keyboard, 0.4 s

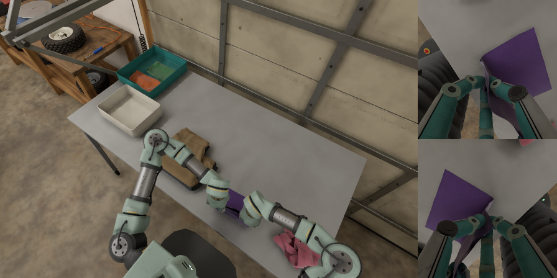R 167 1029 276, 2 100 5, -50 5 -86, 0, tips 0 -12 147, 4 3 149, -6 3 149. L 36 1041 349, 3 100 5, 49 -6 87, 3, tips 0 6 149, 9 -7 148, -8 -8 148. Base. Camera 1959, 0 83 56, 100 0 0

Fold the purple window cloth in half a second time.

R> a1 s2 z3 L> a1 s1 x3 B 2 -1 0.0
